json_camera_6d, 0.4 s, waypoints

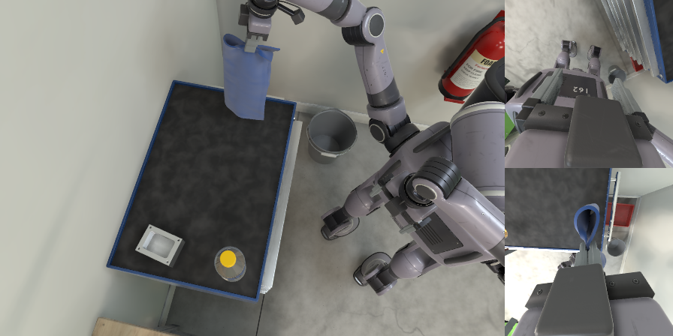R -6 -320 904, -21 37 91, -1 -93 37, 6. L 320 96 799, 0 37 93, -54 -78 31, 94. Camera 1070, 0 -37 -93
{"right": {"position": [-0.006, -0.320, 0.904], "rotation": [-0.978, -0.065, -0.197, -0.013, -0.928, 0.372], "gripper": 0.006}, "left": {"position": [0.320, 0.096, 0.799], "rotation": [-0.840, 0.504, -0.201, -0.542, -0.780, 0.311], "gripper": 0.094}}

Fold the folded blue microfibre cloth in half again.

{"right": {"position": [-0.002, -0.341, 0.926], "rotation": [-0.955, -0.268, -0.126, 0.209, -0.910, 0.358], "gripper": 0.000}, "left": {"position": [0.320, 0.096, 0.799], "rotation": [-0.840, 0.504, -0.201, -0.542, -0.781, 0.311], "gripper": 0.094}}
